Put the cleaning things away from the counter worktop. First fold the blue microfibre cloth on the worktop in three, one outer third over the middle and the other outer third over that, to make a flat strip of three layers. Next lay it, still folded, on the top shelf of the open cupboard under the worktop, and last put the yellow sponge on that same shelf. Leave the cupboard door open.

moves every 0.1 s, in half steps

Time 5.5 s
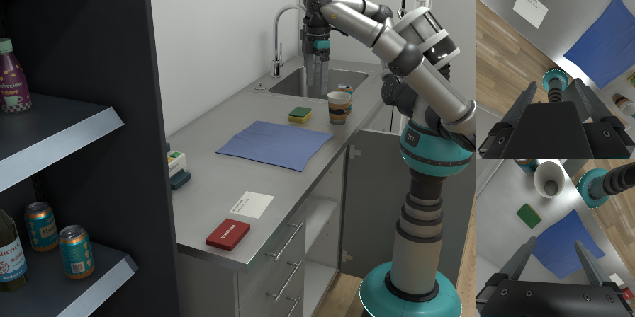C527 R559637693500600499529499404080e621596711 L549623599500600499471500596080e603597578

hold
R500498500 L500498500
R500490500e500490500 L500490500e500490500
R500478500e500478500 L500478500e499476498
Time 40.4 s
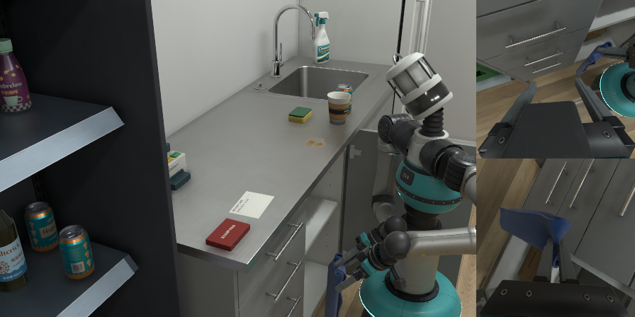C527 R571777590425566499434425495010e624755656 L565744533458581541568499573080e656682502

hold
hold
hold
hold
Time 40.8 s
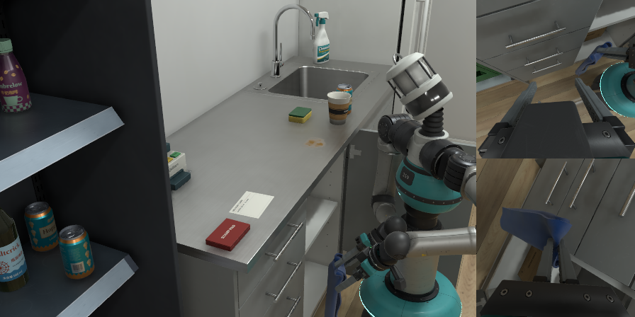C527 R571777590425566499434425495010e624755656 L565744533458581541568499573080e656682502

hold
hold
hold
hold
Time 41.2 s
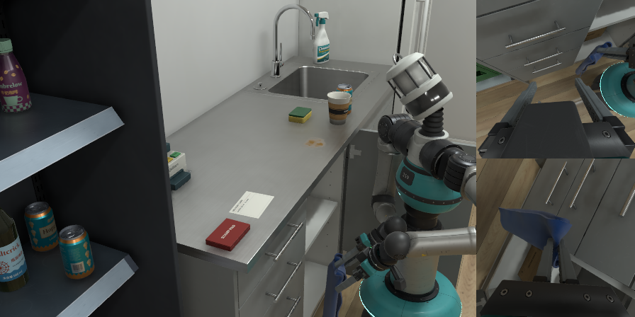C527 R571777590425566499434425495010e624755656 L565744533458581541568499573080e656682502

hold
R495502521499510498500
R489502542498518496500
R482504560498526496500
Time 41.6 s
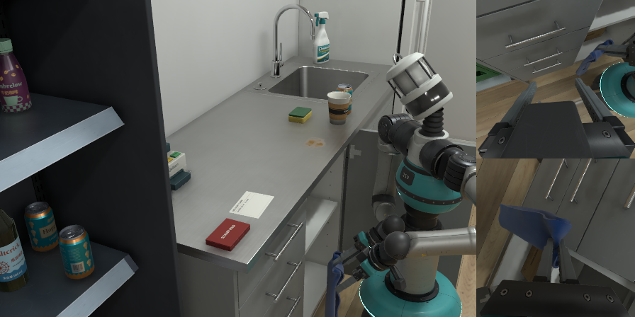C527 R570778595426567504433426500010e624755657 L565744533458581541568499573080e656682502

R481506571500532496500e527502508
R480506577499534494500e536502503
R479506579499536494500e530500505
R480506581499536494500e530500500
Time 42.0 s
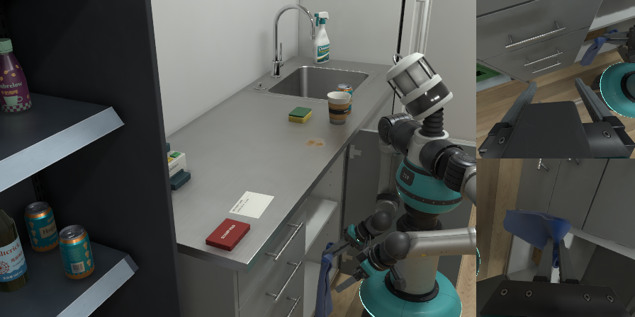C527 R565779611433571521431429517009e630755659 L565744533458581541568499573080e656682502

R483504582499534494500e529500498
R482500580498530496500e530498497
R483494579497524495500e535496493
R486490580499516494500e541494492
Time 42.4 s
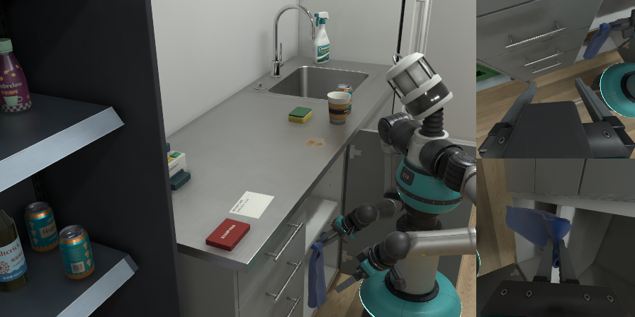C527 R561779627441574533433433532009e637755658 L565744533458581541568499573080e656682502

R486486580499510494500e540494490
R482484576497506495500e517498502
R473486569497502495500
R460490557498502496500
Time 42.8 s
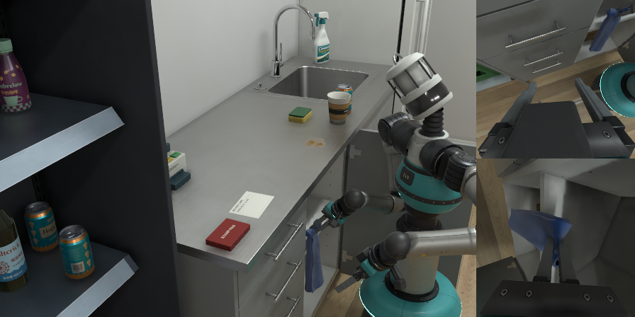C527 R556776646447577535432437537009e641755659 L565744533458581541568499573080e656682502

R450494547498502496500
R442496540498502496500
R438498538498500496500
R437498536498500496500e441500513
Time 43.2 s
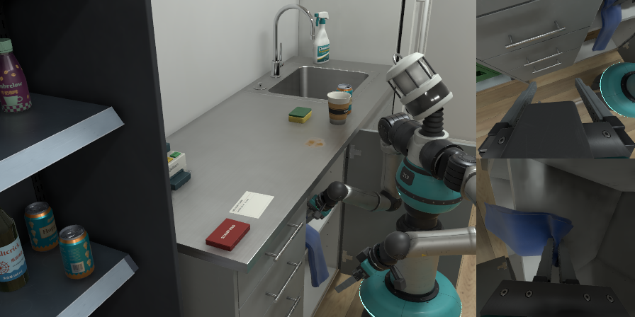C527 R546775654449579535431439538009e630756661 L565744533458581541568499573080e656682502

R436498537e440498514
R437500534496500497500e442496511
R437500534496500497500e444492510
R437500536e445490511
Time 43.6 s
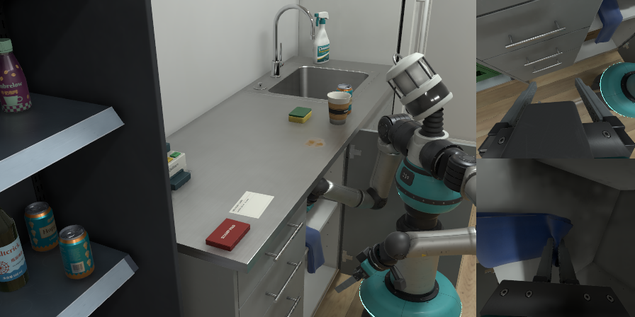C527 R529775663451581534429441539009e617755664 L565744533458581541568499573080e656682502

R437504536e448488512
R437508534
R439512535499500503500
R439518535500500504500
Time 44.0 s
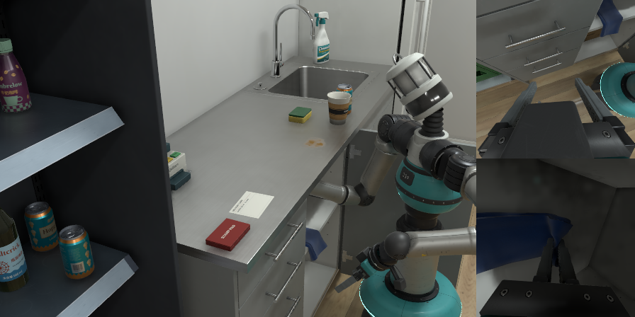C527 R517776670451580534429441539009e607752666 L565744533458581541568499573080e656682502

R439522535501500506500
R438524533502500508500
R440522532502500508500
R442522531502500508500
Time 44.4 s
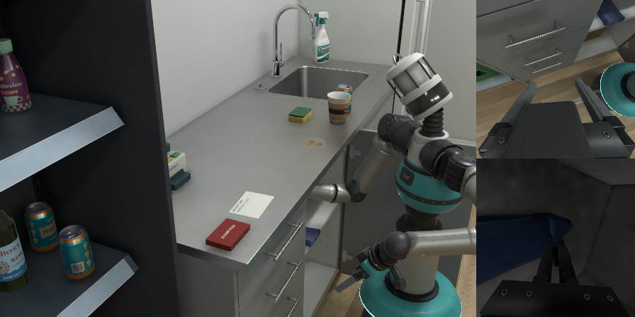C527 R502782678447577535432437538009e599749668 L565744533458581541568499573080e656682502

R445522532502500508500
R453518527501500506500
R463512520500500504500
R481508510500500504500
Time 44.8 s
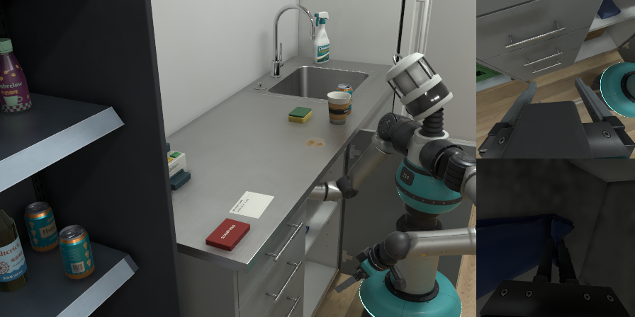C527 R491786684444575536435433537009e592745669 L565744533458581541568499573080e656682502

hold
hold
R500504500
hold
R500502500500500500510
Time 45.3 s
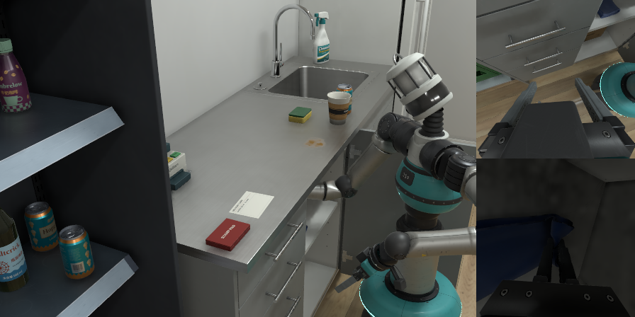C527 R490786685443574536436433537009e592745669 L565744533458581541568499573080e656682502

R498502501500500500503
R496502502499500498511
R495500503
R494498506500500500522
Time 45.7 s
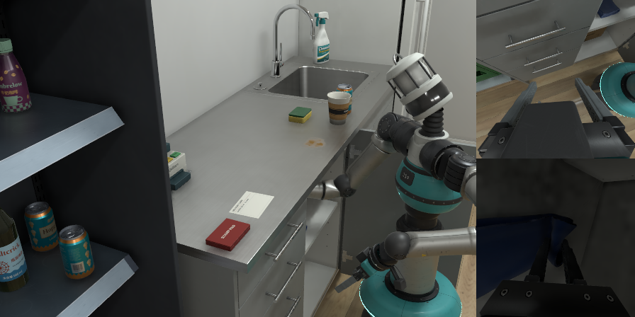C527 R488784685443574536436433537028e591744669 L565744533458581541568499573080e656682502

R495502503
R496504502499500498517
R496504502
R498504501e495494507
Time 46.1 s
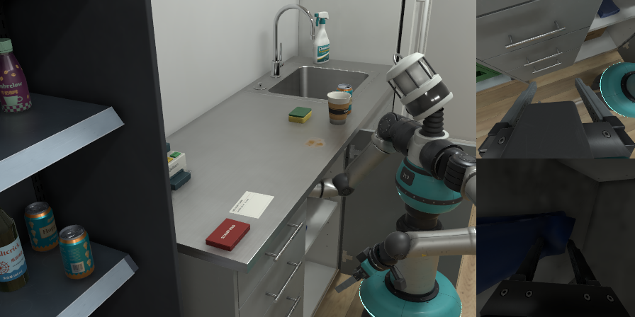C527 R487783686442574536436432537049e589743670 L565744533458581541568499573080e656682502

R502482499e498496508
R505454497e498498505
R507436496e496498505
R505436497e493494504
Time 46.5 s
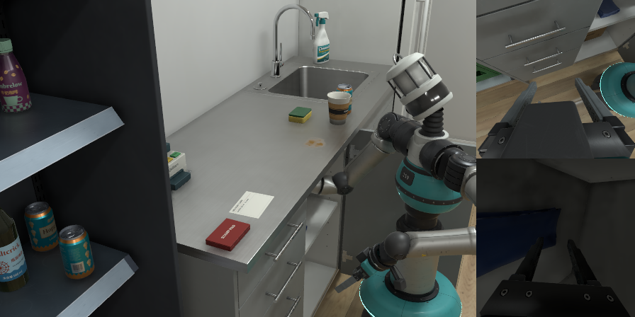C527 R488772686443574535436433537049e588742671 L565744533458581541568499573080e656682502

R502460499
hold
hold
hold
R516500487501498502500
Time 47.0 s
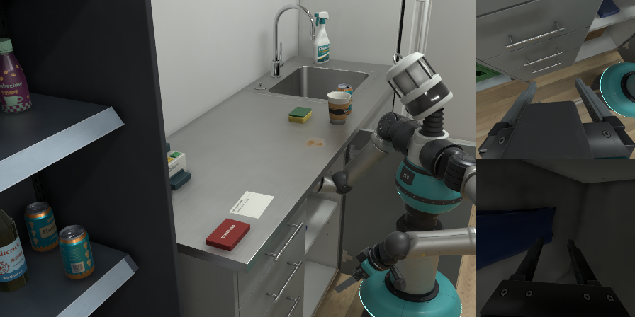C527 R488769686443574535436433537049e588741671 L565744533458581541568499573080e656682502

R533500473500494504500
R547502461500492504500 L500500500
R554502453500492504500
R560502447501490506500
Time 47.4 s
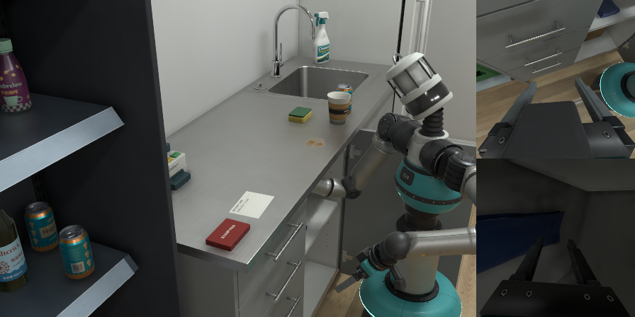C527 R498769678439572532436431533049e598748670 L565744533458581541569499573080e655682502

R562504446499490507500e568528500
R563504448499490507500e567524503
R563504448499488507500
R563502448499488507500 L500500500
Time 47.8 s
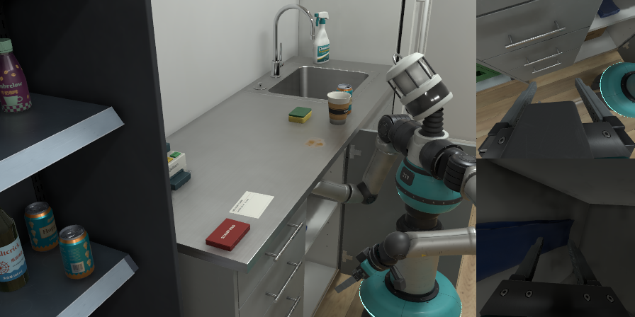C527 R512770666432568527438427528049e613753670 L565744533458581541569499573080e655682502

R562502446501490506500
R564502445501490506500e566508496
R564502445499490507500e566504501
R562504446499488507500
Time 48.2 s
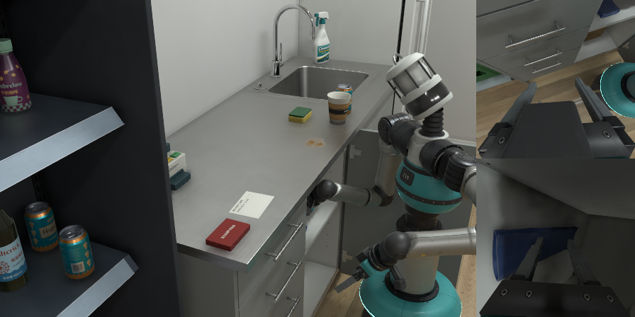C527 R526770654427565521440424523049e628755669 L565744533458581541568499573080e655682502

R562504446501488506500
R562504446498488505500
R561506445496488502504e556492499
R558510444493488495500e543492500
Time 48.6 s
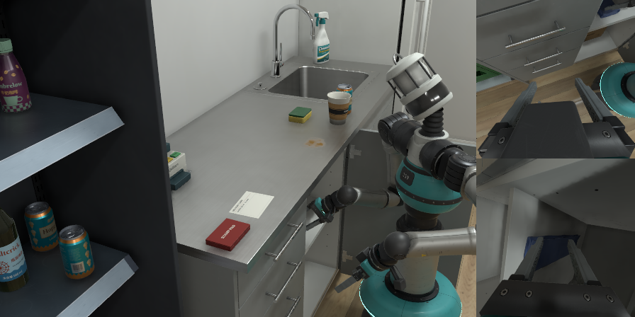C527 R540771642423562513441422519053e643754668 L565744533458581541568499573080e655682502

R553514442490486490505e532494496
R551518439486482482500e520496496
R549520440483482477505e512498496
R548522441481482476500e506498494
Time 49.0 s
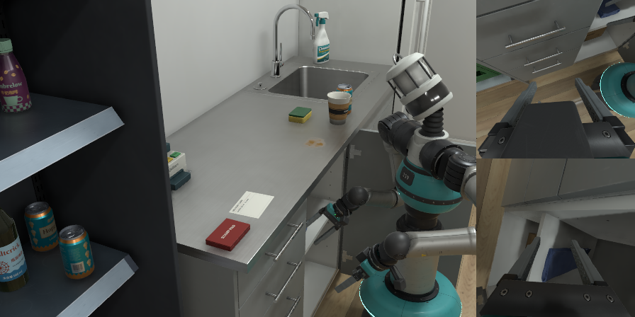C527 R552774629430571497429432518063e648753667 L565744533458581541568499573080e655682502

R548522438481482476504e505500493
R550520437482482475500e502500492
R549518440482482475505e500500491
R549518440482482475500e500500491
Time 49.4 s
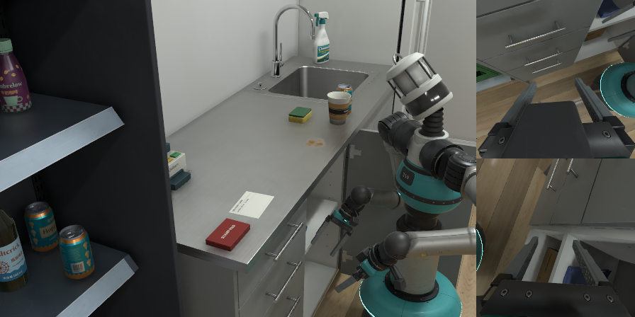C527 R563779616446581478416448516072e649753665 L565744533458581541568499573080e655682502

R549520440482482475505e499502489
R548518441483482477500e499502489
R546516446483484477500e497502490
R539512454485486481500
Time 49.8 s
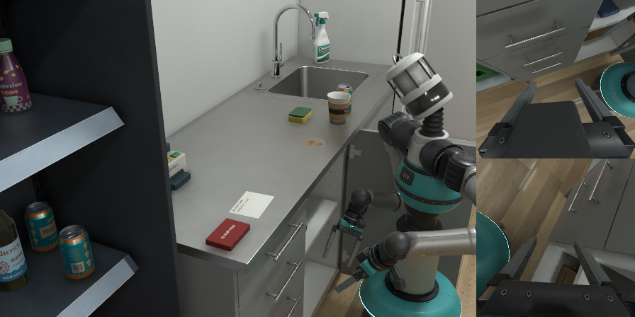C527 R574783603464585461407465510077e648753662 L565744533458581541568499573080e655682502

R530510463488488486500
R518506479494494492500
hold
hold
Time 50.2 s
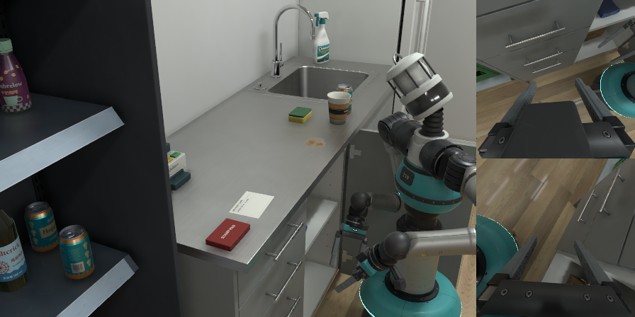C527 R578784598472585455404472506077e648753661 L565744533458581541568499573080e655682502

hold
R500498500 L500498500
R500494500e499494503 L500494500e500494500
R500486500e497486504 L500486500e500486500
R500480500e499478503 L500480500e500478500
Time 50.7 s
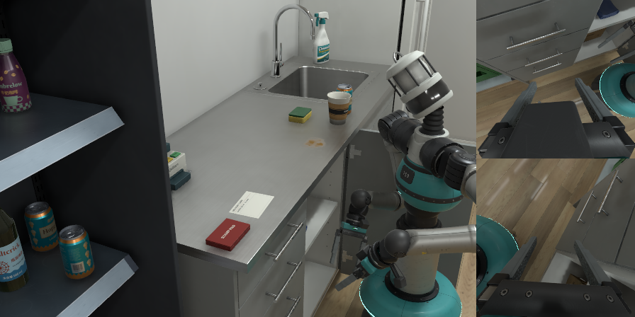C527 R578782598472585455404472506077e648752661 L565742533458581541568499573080e655681502

R500472500e500472500 L500472500e500472500
R500466500e500464500 L500466500e500466500
R500460500e500460500 L500460500e500460500
R500454500e499460498 L500454500e500458500
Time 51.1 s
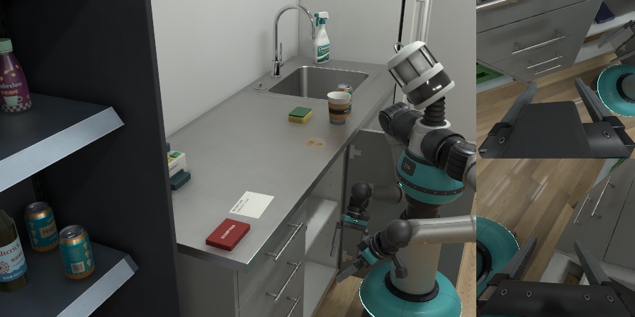C527 R578774598472585455404472506077e648744661 L565733533458581541568499573080e656673502

R500448500e497460495 L500448500e502458499
R500452500e498460496 L500452500e502458499
R500460500e500460500 L500460500e500460500
R500462500e500460500 L500462500e500460500
